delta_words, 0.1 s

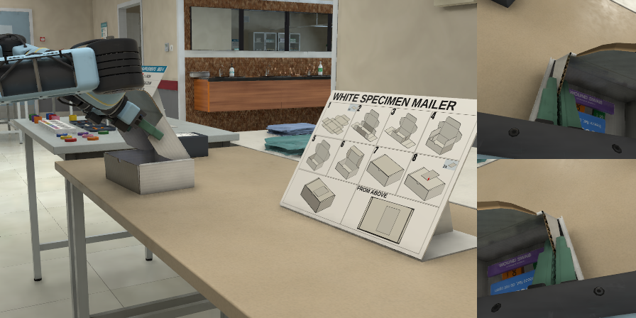R -208 181 1394, 69 60 40, 46 7 -89, 2. L -323 181 1569, 64 60 48, 64 -7 -77, 2. Base. Camera 331, 0 17 98, 100 0 0

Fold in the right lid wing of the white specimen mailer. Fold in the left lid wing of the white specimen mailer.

R left 5 down 9 near 4 tipaway 3 tipright 5 close 2 L left 6 down 11 near 3 tipaway 3 tipright 5 close 1 B500500500
